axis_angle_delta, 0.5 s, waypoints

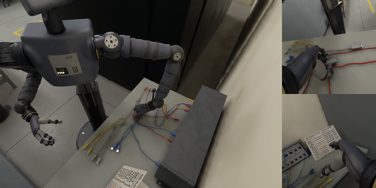R 315 -115 242, 22 86 -46, 97 -14 20, 96, tips 15 -12 123, 21 106 124, 4 106 125, -13 107 122, -28 104 102. L 146 369 17, -20 4 -98, 19 98 -1, 4, tips 18 -33 107, 18 -60 109, 7 -44 66, -9 -40 59, -21 -40 53. Base. Camera 749 209 979, -62 16 -77, 22 98 3

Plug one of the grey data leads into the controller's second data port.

right position: 0.0 0.0 0.0; thumb: 0.0 0.0 0.0; index: 0.0 0.0 0.0; middle: 0.0 0.0 0.0; ring: 0.0 0.0 0.0; little: 0.0 0.0 0.0
left position: 1.6 0.6 11.2; rotation: 0.18 0.50 -0.85 22.3; gripper: 0.0; thumb: 0.3 -2.4 -1.7; index: 0.5 2.4 -1.8; middle: 0.0 -0.1 -0.4; ring: -0.1 -0.2 -0.2; little: 0.0 -0.1 -0.1
base: 0.0 0.0 0.0
